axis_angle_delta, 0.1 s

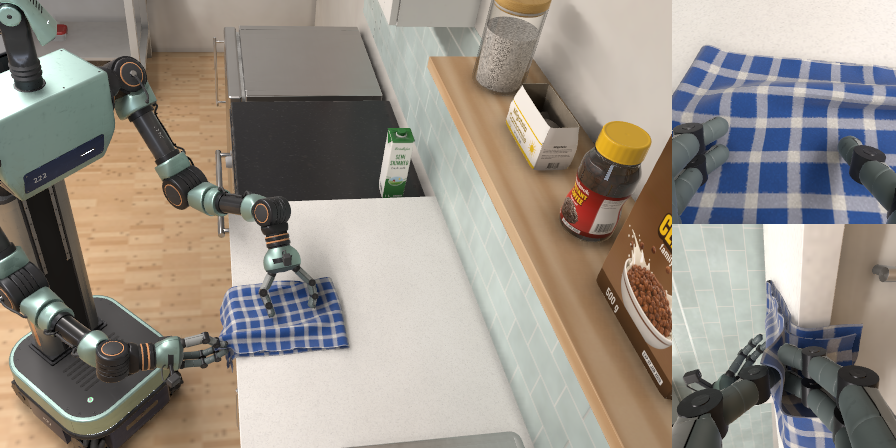R 678 -50 927, 56 81 -15, -6 -14 -99, 0, tips 0 -8 146, 12 4 147, -12 3 148. L 731 141 941, 60 -38 -71, -60 -80 -9, 83, tips 0 50 146, 12 -50 147, -12 -50 147. Camera 1348 -702 2194, -38 62 -68, 80 59 9

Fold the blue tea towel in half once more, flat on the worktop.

right position: 0.0 0.0 0.0; thumb: 0.0 1.8 -0.9; index: 0.0 -1.5 -0.7; middle: 0.0 -1.6 -0.8
left position: -0.1 -0.6 2.0; rotation: 0.71 0.56 -0.44 1.1; gripper: 8.5; thumb: 0.0 0.1 0.0; index: 0.0 0.0 0.0; middle: 0.0 0.0 0.0
